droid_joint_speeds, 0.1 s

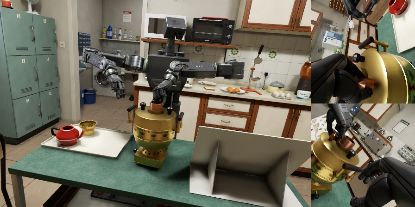R joints 122 76 -123 129 74 -27 23, 484 -191 281, 29 24 -93, 71 59 37, 36, tips 13 15 105, 20 64 106, 5 64 105, -8 33 56, -18 33 50. L joints 101 33 -96 121 52 -65 38, 503 11 272, 39 19 -90, -59 81 -9, 5, tips 13 -27 104, 13 -51 105, 5 -38 52, -9 -36 47, -18 -36 43. Torso joints 702. Base. Camera 1371 96 532, -95 -12 -29, -15 99 8

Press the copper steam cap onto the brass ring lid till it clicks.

[0.00, 0.00, 0.00, 0.00, 0.00, 0.00, 0.00, 0.55, 0.000, 0.000, 0.000, 0.000, 0.000, 0.000, 0.000, 0.000, 0.000, 0.000, 0.000, 0.000, 0.000, 0.000, 0.000, -0.09, 0.00, -0.04, 0.00, -0.13, 0.03, 0.04, 1.00, 0.000, 0.000, 0.000, 0.000, 0.000, 0.000, 0.000, 0.000, 0.000, 0.000, 0.000, 0.000, 0.000, 0.000, 0.000, 0.000, 0.000, 0.000, 0.00]
